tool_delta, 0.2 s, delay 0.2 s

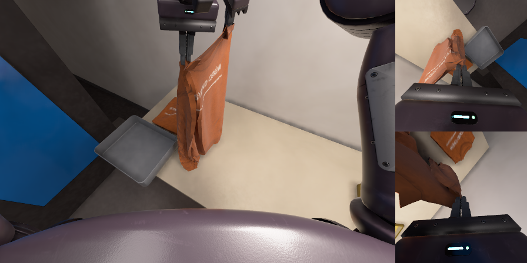R 104 187 580, 5 91 40, -30 -37 88, 2. L -32 189 359, -12 99 7, -98 -11 -17, 2. Base. Head 0 55. Camera 843, 0 82 57, 100 1 0

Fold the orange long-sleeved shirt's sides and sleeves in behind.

R502499501500500500498 L499501501500500500499 B500500500
